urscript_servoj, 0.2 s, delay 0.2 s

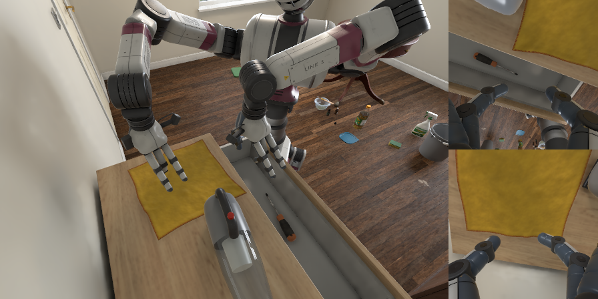R joints 124 29 50 69 -56 -81 -35, 630 -265 335, 0 0 -100, 48 88 0, 51, tips 0 -41 145, 23 103 129, 0 28 147, -23 103 129. L joints 132 2 56 84 -44 -69 122, 505 -26 331, 0 0 -100, -48 -88 0, 51, tips 0 41 145, 23 -103 129, 0 -28 147, -23 -103 129. Torso joints 242. Camera 962 45 826, -65 -21 -73, -31 95 0
servoj([2.1669, 0.5038, 0.8756, 1.1962, -0.9699, -1.4103, -0.6033]) # right
rq_move(151) # right
set_thumb([0.000, -0.041, 0.145]) # right
set_index([0.023, 0.103, 0.129]) # right
set_middle([0.000, 0.028, 0.147]) # right
set_ring([-0.023, 0.103, 0.129]) # right
servoj([2.2954, 0.0353, 0.9697, 1.4737, -0.7748, -1.2087, 2.1374]) # left
rq_move(151) # left
set_thumb([0.000, 0.041, 0.145]) # left
set_index([0.023, -0.103, 0.129]) # left
set_middle([0.000, -0.028, 0.147]) # left
set_ring([-0.023, -0.103, 0.129]) # left
set_torso([0.242])

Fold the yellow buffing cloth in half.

servoj([2.0690, 0.4828, 0.8436, 1.0449, -0.9642, -1.3824, -0.5545]) # right
rq_move(187) # right
set_thumb([0.000, -0.031, 0.144]) # right
set_index([0.023, 0.102, 0.130]) # right
set_middle([0.000, 0.016, 0.144]) # right
set_ring([-0.023, 0.102, 0.130]) # right
servoj([2.1766, -0.1904, 1.0580, 1.2915, -0.8200, -1.2197, 2.1009]) # left
rq_move(186) # left
set_thumb([0.000, 0.031, 0.145]) # left
set_index([0.023, -0.102, 0.129]) # left
set_middle([0.000, -0.022, 0.146]) # left
set_ring([-0.023, -0.102, 0.129]) # left
